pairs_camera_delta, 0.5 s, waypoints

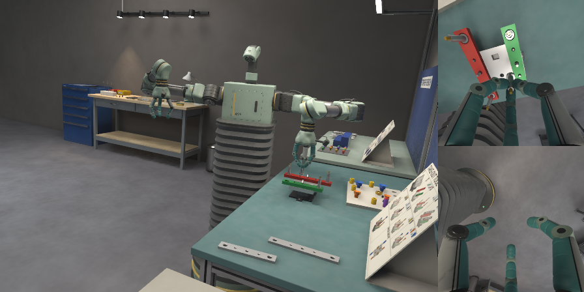R -305 -160 1674, -7 97 23, -97 -12 20, 63, tips 0 -39 147, 34 20 147, -34 20 147. L 362 80 1386, -7 97 23, -21 21 -96, 6, tips 0 11 146, 10 -6 145, -9 -5 145. Base. Camera 513, 7 -97 -23

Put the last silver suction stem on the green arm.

R: position x=+1 y=+0 z=+0 grip=-1 thumb thumb_x=+0 thumb_y=-1 thumb_z=+0 index index_x=+1 index_y=+0 index_z=+0 middle middle_x=+0 middle_y=+0 middle_z=+0 | L: position x=-59 y=+16 z=+11 rotation rx=+0.1 ry=+0.1 rz=+0.1 grip=-6 thumb thumb_x=+0 thumb_y=-12 thumb_z=-6 index index_x=-15 index_y=+9 index_z=-10 middle middle_x=+15 middle_y=+8 middle_z=-9 | base forward=+0 left=+0 turn_left=+0.0
